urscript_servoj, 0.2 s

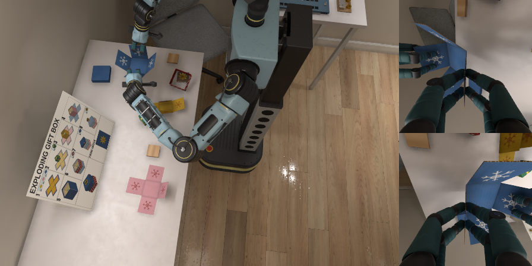R joints 129 7 -147 97 -49 30 143, 523 -47 993, 24 18 -96, -6 98 17, 0, tips 18 -6 131, 19 5 130, -19 4 130, -19 -7 130. L joints 47 51 -59 103 90 -46 -45, 518 80 975, 28 -72 -63, -5 65 -76, 0, tips 19 6 130, 19 -5 131, -19 -6 130, -19 5 131. Torso joints 754. Base. Camera 165 760 2118, 3 -37 -93, -99 -13 2
servoj([2.2502, 0.1198, -2.5622, 1.6921, -0.8621, 0.5309, 2.4940]) # right
rq_move(255) # right
set_thumb([0.018, -0.006, 0.131]) # right
set_index([0.019, 0.005, 0.130]) # right
set_middle([-0.019, 0.004, 0.130]) # right
set_ring([-0.019, -0.007, 0.130]) # right
servoj([0.8221, 0.8927, -1.0371, 1.8007, 1.5777, -0.7989, -0.7937]) # left
rq_move(255) # left
set_thumb([0.019, 0.006, 0.130]) # left
set_index([0.019, -0.005, 0.131]) # left
set_middle([-0.019, -0.006, 0.130]) # left
set_ring([-0.019, 0.005, 0.131]) # left
set_torso([0.754])
set_base([0.000, 0.000, 0.0000])

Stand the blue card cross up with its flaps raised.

servoj([2.2467, -0.0002, -2.5380, 1.6152, -0.8981, 0.6708, 2.5650]) # right
set_thumb([0.018, 0.007, 0.124]) # right
set_index([0.018, -0.014, 0.118]) # right
set_middle([-0.020, -0.017, 0.117]) # right
set_ring([-0.020, 0.013, 0.119]) # right
servoj([0.8226, 0.8930, -1.0363, 1.8014, 1.5796, -0.7999, -0.7962]) # left
set_thumb([0.020, -0.006, 0.124]) # left
set_index([0.018, 0.018, 0.117]) # left
set_middle([-0.020, 0.012, 0.120]) # left
set_ring([-0.020, -0.019, 0.116]) # left
set_base([0.000, 0.000, 0.0002])
